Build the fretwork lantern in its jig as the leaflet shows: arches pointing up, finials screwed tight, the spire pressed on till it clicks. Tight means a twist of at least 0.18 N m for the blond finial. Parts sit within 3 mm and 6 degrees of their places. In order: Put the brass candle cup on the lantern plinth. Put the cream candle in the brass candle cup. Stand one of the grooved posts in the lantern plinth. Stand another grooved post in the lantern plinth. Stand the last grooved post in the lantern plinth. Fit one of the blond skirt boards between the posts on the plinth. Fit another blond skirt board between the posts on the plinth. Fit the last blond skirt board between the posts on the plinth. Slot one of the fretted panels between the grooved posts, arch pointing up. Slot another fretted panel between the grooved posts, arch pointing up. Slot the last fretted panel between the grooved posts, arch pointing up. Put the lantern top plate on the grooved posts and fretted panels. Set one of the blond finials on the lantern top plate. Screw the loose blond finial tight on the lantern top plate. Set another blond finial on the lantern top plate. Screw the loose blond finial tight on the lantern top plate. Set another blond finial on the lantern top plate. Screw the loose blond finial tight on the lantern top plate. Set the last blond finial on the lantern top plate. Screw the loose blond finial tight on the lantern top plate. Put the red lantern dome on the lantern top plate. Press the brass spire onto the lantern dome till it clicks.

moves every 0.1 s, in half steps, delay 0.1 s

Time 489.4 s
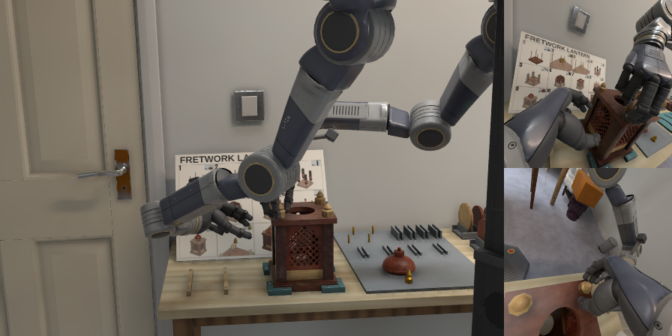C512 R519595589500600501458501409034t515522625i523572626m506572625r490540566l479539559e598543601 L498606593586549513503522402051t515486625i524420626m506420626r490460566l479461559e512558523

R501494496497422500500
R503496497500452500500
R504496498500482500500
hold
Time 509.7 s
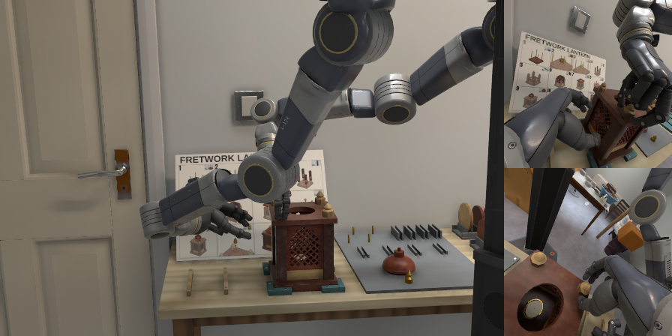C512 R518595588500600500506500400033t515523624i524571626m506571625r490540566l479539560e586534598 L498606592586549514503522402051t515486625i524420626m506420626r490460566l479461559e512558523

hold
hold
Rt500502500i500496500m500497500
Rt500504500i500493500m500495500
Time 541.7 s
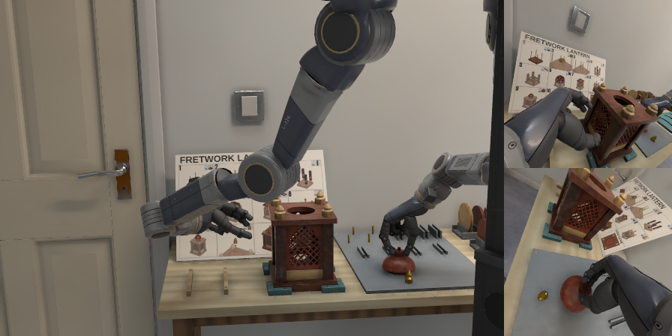C512 R592625608500600500411500545018t515529624i524561625m506563625r490540563l479539556e628564524 L498606592586549513503522402051t515486625i524420626m506420626r490460566l479461559e511558523

R495410496i498493498r500500497l500500498e498500499
R490402494t502516495i498492497m499492496r500500497l500500498e499502504
R484398497498502499500t502518494i498491497m499491496l500500498e507508516
R474402497t502519494i498490497r500501498l500501498
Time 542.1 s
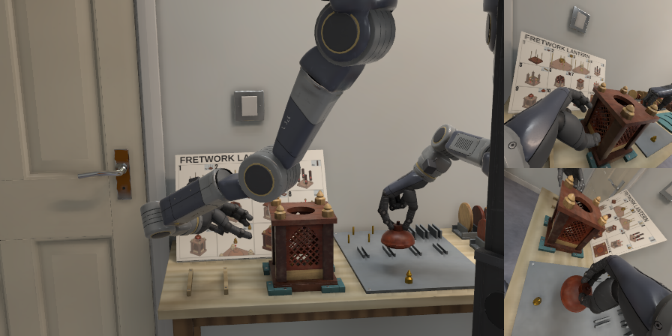C512 R590606607500600500411500545017t515529624i524561625m506562625r491540559l479540553e629564525 L498605592586549513503522402051t515486625i524420626m506420626r490460566l479461559e511558523

R465408494500504500500
R453420494500504500500r499501498
R440436494499506502500
R426456492499506502500t501518494r500501499l500501499
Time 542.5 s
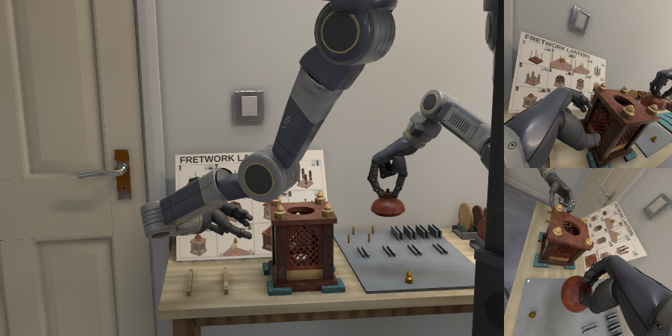C512 R580587607501600500412500548017t516530624i523561625m506562625r490541557l479541552e634568535 L498605592586549513503522402051t515486625i524420626m506420626r490460566l479461559e511558523

R412472489500508500500
R406482491500508500500
R401484493500510503500r499502499
R402484496500510503500
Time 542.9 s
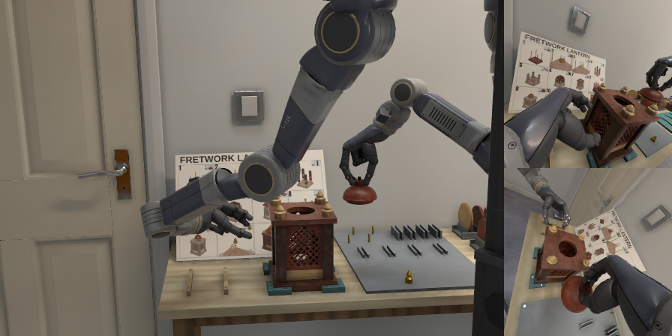C512 R561581605501600500415501552017t515530624i523561625m506562625r490542556l478542551e638571561 L498605592586549514503522402051t515486625i524420626m506420626r490460566l479461559e511558523

R400484494499508502500
R404490492499508502500
R411498490499508504500
R433510493499508504500
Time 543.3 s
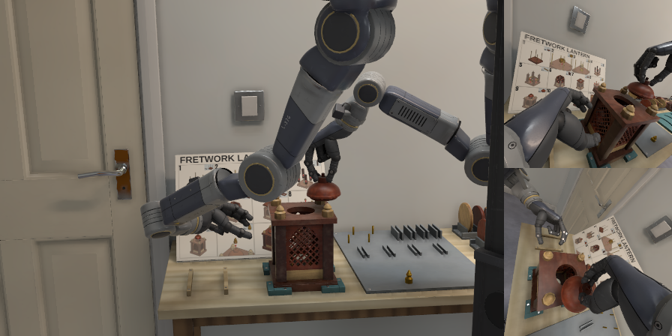C512 R539579604501600500418501558017t515530624i523561625m506562625r490543556l478542551e628564585 L498606593586549513503521402051t515486625i524420626m506420626r490460566l479461559e512558523

R461524496e479490519
R483524499
R497512500
Rt500518494
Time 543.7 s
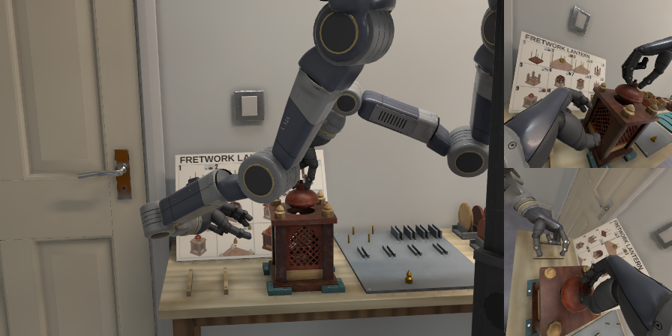C512 R531583603500600500420500560017t515530624i523561625m506562625r490543556l478542551e625563587 L498606592586549513503522402051t515486625i524420626m506420626r490460566l479461559e512558523

hold
hold
hold
hold
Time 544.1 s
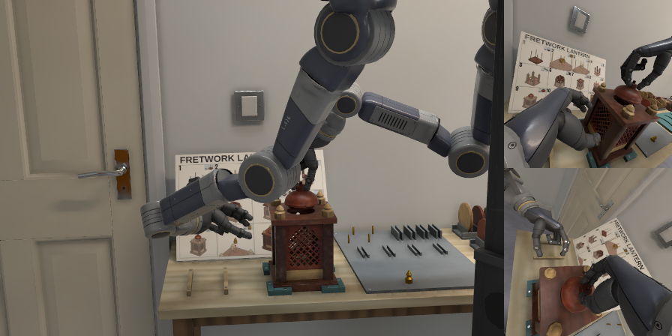C512 R531584603500600500420500560017t515530624i523560625m506562625r490543556l478542551e625563587 L498606592586549513503522402051t515486625i524420626m506420626r490460566l479461559e512558523

hold
R503500497
R501504496
R501508496500500503500
R501508496
R503508497
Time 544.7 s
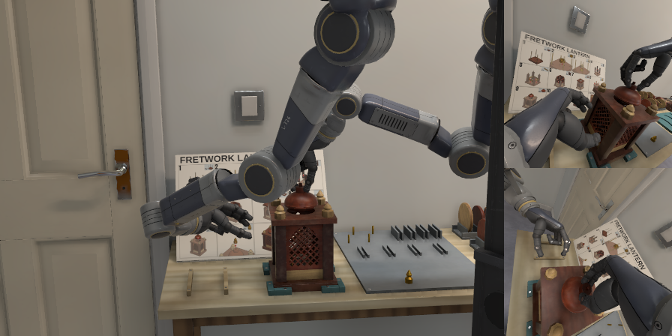C512 R531585603499600500420499560017t515530624i523560625m506562625r490543556l478542551e626564586 L498606592586549513503522402051t515486625i524420626m506420626r490460566l479461559e512558523

R504510498
R503510500
R503510500
R504510498
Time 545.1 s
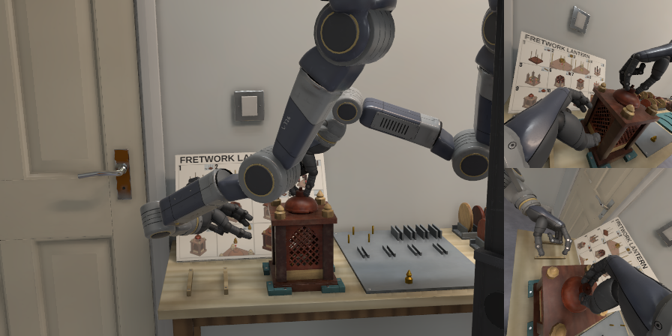C512 R531587603499600500420499560017t515530624i523560625m506562625r490543556l478542551e627565584 L498606592586549513503522402051t515486625i524420626m506420626r490460566l479461559e512558523

R503506497
R503498500t500517495i499492497m500490496
R503498500
hold
